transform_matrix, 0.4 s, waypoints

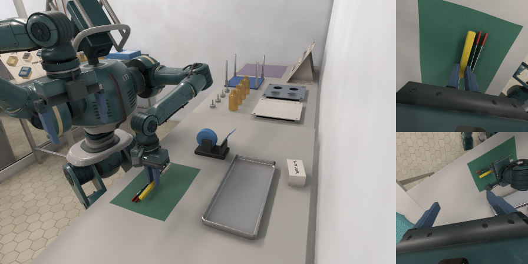R 390 -262 1186, 0 0 -100, 0 100 0, 110. L 388 -84 911, 0 0 -100, -96 -26 0, 14. Base. Camera 933 -485 1440, -57 67 -48, 77 63 -5
right matrix: -1.000 0.000 0.000 0.390 0.000 1.000 -0.001 -0.262 0.000 -0.001 -1.000 1.186; gripper: 0.110
left matrix: 0.264 -0.965 0.002 0.388 -0.965 -0.264 -0.001 -0.084 0.002 -0.002 -1.000 0.911; gripper: 0.014
base: 0.000 0.000 0.000

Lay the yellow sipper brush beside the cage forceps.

right matrix: -1.000 0.000 0.000 0.390 0.000 1.000 0.000 -0.262 0.000 0.000 -1.000 1.186
left matrix: 0.263 -0.965 0.002 0.389 -0.965 -0.263 -0.002 -0.083 0.003 -0.001 -1.000 0.906; gripper: 0.008
